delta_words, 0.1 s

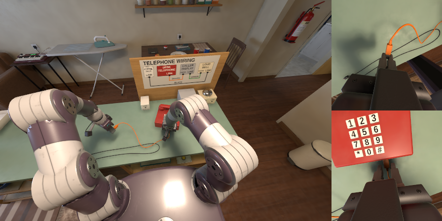R 31 725 425, 6 95 32, 99 0 -17, 25. L -336 616 355, 12 99 5, 86 -8 -51, 7. Base. Camera 775, 0 76 64, 100 0 0

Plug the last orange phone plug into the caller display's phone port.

R right 4 up 33 near 9 tipaway 0 open 5 L right 26 down 2 away 29 tipnear 1 ccw 17 tipright 4 close 7 B500500500
